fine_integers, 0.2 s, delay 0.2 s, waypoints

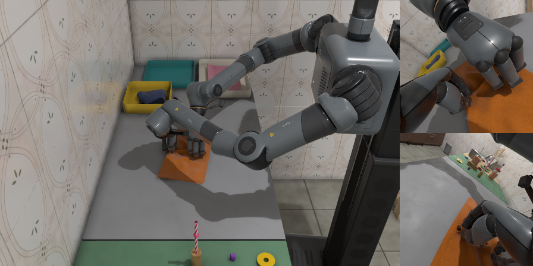R 498 -43 836, 0 1 -100, 0 100 1, 0, tips 17 42 121, 24 56 124, 6 60 124, -13 53 121. L 605 -42 836, 0 -1 -100, 0 100 -1, 0, tips 17 -42 121, 24 -56 123, 6 -58 124, -13 -54 121. Base. Camera 379 1099 1734, 8 -81 -58, -99 -10 0
49806,-4281,83592,-25,-31382,-134,0,1736,4192,12148,2436,5636,12372,560,5972,12390,-1312,5322,12097,60517,-4233,83552,32,31385,-133,0,1722,-4248,12103,2436,-5630,12344,560,-5756,12353,-1318,-5384,12091,0,0,0

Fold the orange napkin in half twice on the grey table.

49920,-4274,83477,-54,-31453,-54,0,2036,6331,11130,2336,4228,11744,560,5243,12067,-1320,5303,12094,60612,-4023,82912,-66,31447,26,0,2031,-6370,11086,2339,-4353,11814,560,-5003,12038,-1318,-5284,12091,1,-1,1
